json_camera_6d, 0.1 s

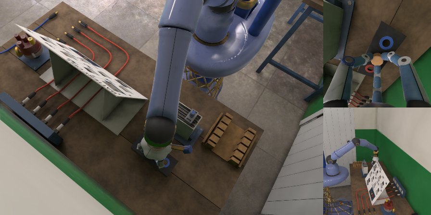R -21 151 745, -7 41 91, -64 68 -36, 23, tips 0 -18 146, 17 10 146, -18 11 146. Base. Camera 1629, 7 -41 -91
{"arm": {"position": [-0.021, 0.151, 0.745], "rotation": [0.764, 0.608, -0.216, -0.641, 0.679, -0.358], "gripper": 0.023, "thumb": [0.000, -0.018, 0.146], "index": [0.017, 0.010, 0.146], "middle": [-0.018, 0.011, 0.146]}, "base": [0.000, 0.000, 0.000]}

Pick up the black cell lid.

{"arm": {"position": [-0.018, 0.140, 0.725], "rotation": [0.764, 0.608, -0.216, -0.642, 0.679, -0.357], "gripper": 0.008, "thumb": [0.000, 0.001, 0.136], "index": [-0.009, -0.005, 0.130], "middle": [0.007, -0.004, 0.130]}, "base": [0.000, 0.000, 0.000]}
